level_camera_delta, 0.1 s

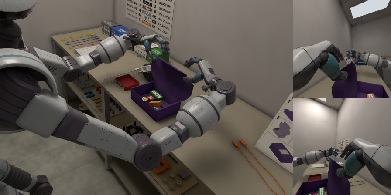R 238 596 1100, -60 50 62, 9 -73 68, 50, tips 22 23 153, 30 93 154, 6 93 155. L 106 598 1288, 39 51 -77, -67 73 14, 52, tips 22 -21 153, 30 -93 155, 6 -93 154. Base. Camera 1697, 3 57 82, 100 -6 0

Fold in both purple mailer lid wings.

R515493481487502516501t500501500i500501500m500500500 L488492521489498517499t500500500i500500500m500500500 B500500500
